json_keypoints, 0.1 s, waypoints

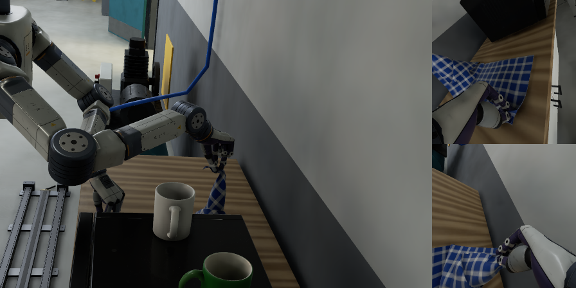R 662 -215 239, 26 -1 -97, 69 70 18, 0, tips 14 37 125, 25 48 125, 6 51 126, -11 43 56, -22 42 51. L 361 -149 17, 0 0 -100, -70 71 0, 0, tips 14 -37 125, 25 -49 125, 6 -51 127, -10 -40 60, -21 -40 54. Base. Camera 337 -1546 860, 21 90 -38, 98 -18 12
{"right": {"points": [630.7, -214.4, 355.4, 654.7, -222.2, 237.7, 668.5, -208.1, 241.3], "thumb": [13.8, 37.3, 125.2], "index": [24.8, 48.5, 125.2], "middle": [6.0, 51.1, 125.7], "ring": [-10.5, 42.7, 55.7], "little": [-22.1, 41.8, 51.0]}, "left": {"points": [360.9, -148.7, 136.9, 354.0, -142.0, 16.9, 368.1, -156.2, 16.9], "thumb": [14.5, -37.0, 125.4], "index": [24.5, -49.2, 125.4], "middle": [5.6, -51.3, 126.5], "ring": [-9.7, -40.0, 59.6], "little": [-21.4, -39.9, 54.3]}, "base": [0.0, 0.0, 0.000]}

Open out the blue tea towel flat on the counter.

{"right": {"points": [643.0, -220.0, 384.7, 666.2, -227.7, 266.8, 679.9, -213.6, 270.3], "thumb": [17.1, 59.2, 117.4], "index": [20.9, 38.9, 121.3], "middle": [5.5, 42.9, 121.5], "ring": [-10.7, 42.6, 55.7], "little": [-21.4, 41.3, 50.7]}, "left": {"points": [381.4, -136.0, 194.4, 374.6, -129.3, 74.4, 388.7, -143.5, 74.5], "thumb": [16.8, -59.6, 117.3], "index": [20.9, -39.3, 121.7], "middle": [5.1, -40.3, 121.0], "ring": [-10.7, -42.2, 55.8], "little": [-21.5, -41.2, 51.6]}, "base": [0.0, -0.2, 0.000]}
